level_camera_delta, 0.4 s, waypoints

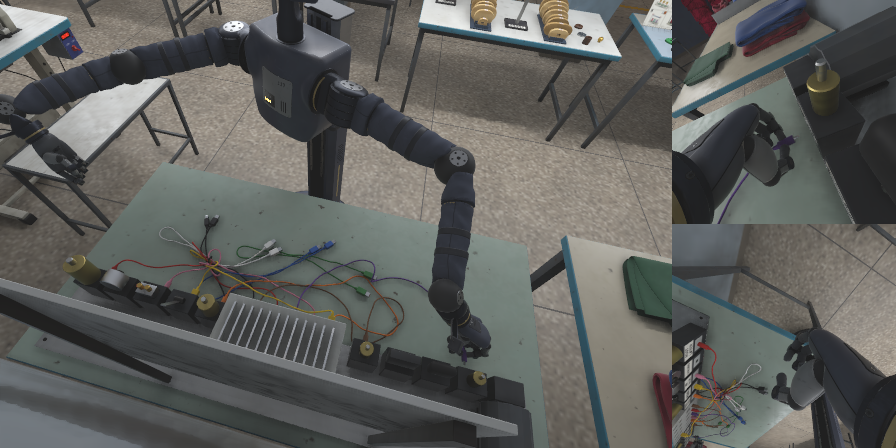R -680 708 620, 84 34 -41, -31 94 15, 10, tips 18 29 107, 18 65 108, 6 43 74, -10 41 66, -22 40 59. L 367 835 188, -5 97 -25, -98 0 18, 1, tips 18 -35 105, 19 -56 108, 7 -46 63, -10 -43 55, -22 -42 51. Base. Camera 862, 4 82 57, 100 -5 0

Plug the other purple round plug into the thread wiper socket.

R501500500t500500499i500501500m500500500r500500500l500500500 L499500498500500500500t501493497i502508495m500500499r500501500l500500501
